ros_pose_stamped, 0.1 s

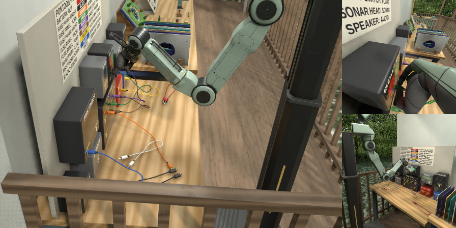R 669 -17 264, 44 23 -87, 16 -97 -18, 1, tips 20 42 128, 25 69 132, 8 54 76, -14 51 68. Base. Camera 80 1264 964, 20 -82 -54, -96 -28 6
pose: {position: {x: 0.6686, y: -0.0170, z: 0.2645}, orientation: {x: -0.964, y: -0.058, z: -0.237, w: 0.105}}
gripper: {position: 0.0008}
thumb: {thumb_x: 0.0198, thumb_y: 0.0416, thumb_z: 0.1285}
index: {index_x: 0.0252, index_y: 0.0689, index_z: 0.1320}
middle: {middle_x: 0.0083, middle_y: 0.0541, middle_z: 0.0756}
ring: {ring_x: -0.0139, ring_y: 0.0513, ring_z: 0.0677}
base: {forward: 0.0000, left: 0.0000, turn_left: 0.000}

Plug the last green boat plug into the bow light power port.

pose: {position: {x: 0.6700, y: -0.0164, z: 0.2637}, orientation: {x: -0.964, y: -0.059, z: -0.236, w: 0.105}}
gripper: {position: 0.0021}
thumb: {thumb_x: 0.0198, thumb_y: 0.0406, thumb_z: 0.1285}
index: {index_x: 0.0242, index_y: 0.0709, index_z: 0.1320}
middle: {middle_x: 0.0083, middle_y: 0.0533, middle_z: 0.0764}
ring: {ring_x: -0.0139, ring_y: 0.0514, ring_z: 0.0678}
base: {forward: -0.0003, left: 0.0000, turn_left: 0.000}
